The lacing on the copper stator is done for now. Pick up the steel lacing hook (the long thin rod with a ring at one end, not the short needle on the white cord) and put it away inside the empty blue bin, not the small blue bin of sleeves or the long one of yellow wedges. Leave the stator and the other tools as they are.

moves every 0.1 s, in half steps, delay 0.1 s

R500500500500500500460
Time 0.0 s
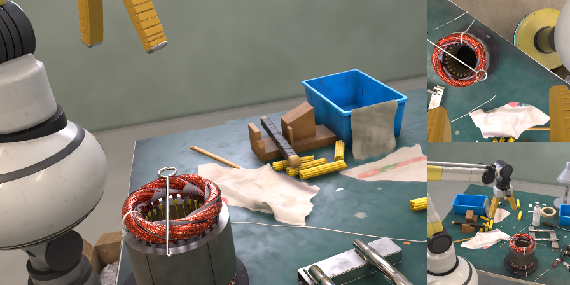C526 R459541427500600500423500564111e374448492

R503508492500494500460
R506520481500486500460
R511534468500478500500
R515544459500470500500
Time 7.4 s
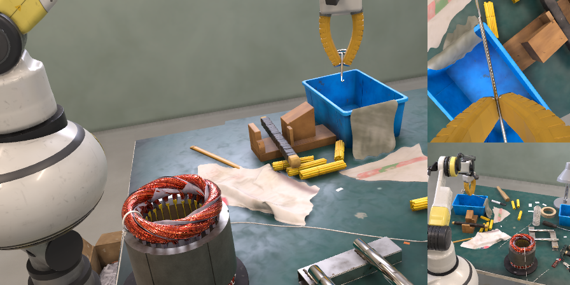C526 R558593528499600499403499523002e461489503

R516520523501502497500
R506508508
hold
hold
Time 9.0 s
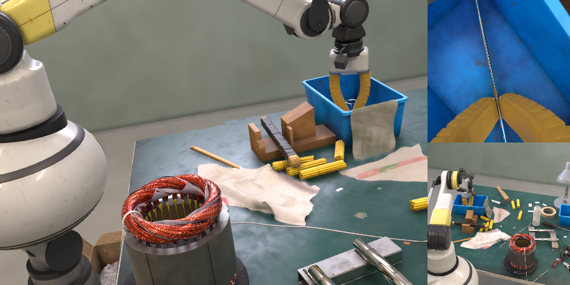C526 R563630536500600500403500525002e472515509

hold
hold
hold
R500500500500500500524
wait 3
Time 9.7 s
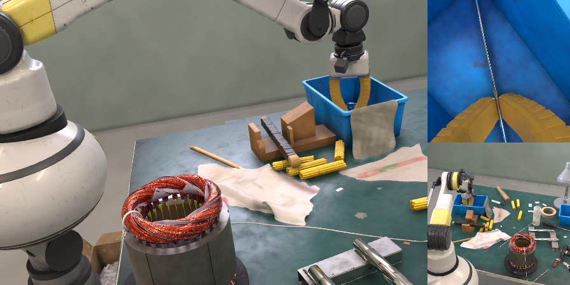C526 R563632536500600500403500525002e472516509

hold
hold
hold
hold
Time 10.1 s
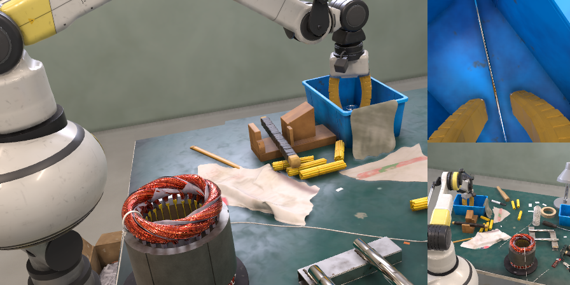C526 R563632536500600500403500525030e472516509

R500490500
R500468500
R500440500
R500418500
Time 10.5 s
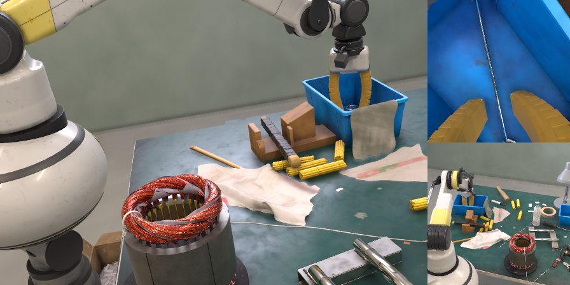C526 R563627536500600500403500525031e471514509

R500408500
R500406500
R500406500500500500539
R500406500
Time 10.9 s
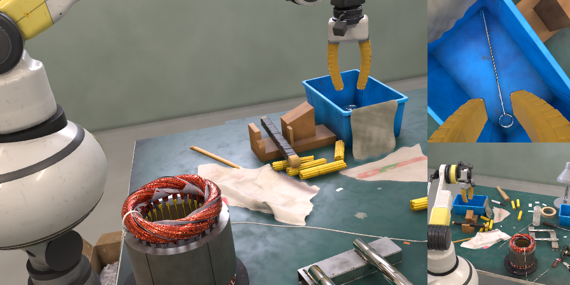C526 R563606536500600500403500525031e466500507

R498416501
R498434501
R500458500
R502482499
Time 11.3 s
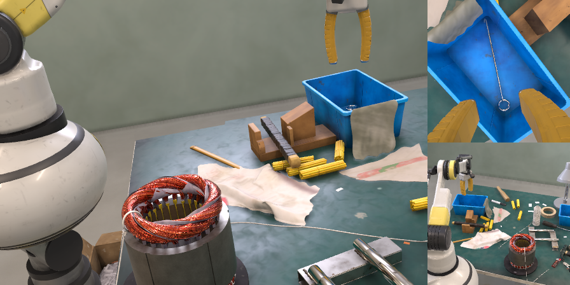C526 R563592537500600500403500525070e463493506

hold
hold
hold
hold
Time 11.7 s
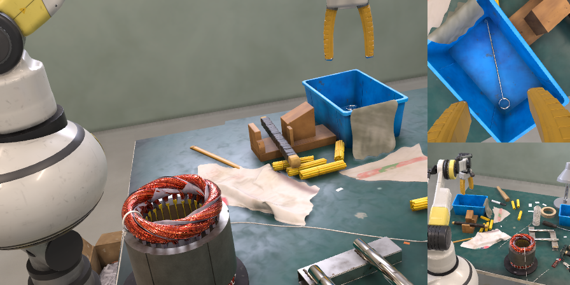C526 R563592536500600500403500525070e463493506

hold
hold
hold
hold
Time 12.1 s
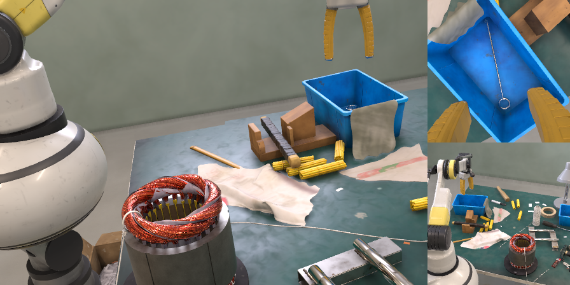C526 R563592536500600500403500525070e463493506

done
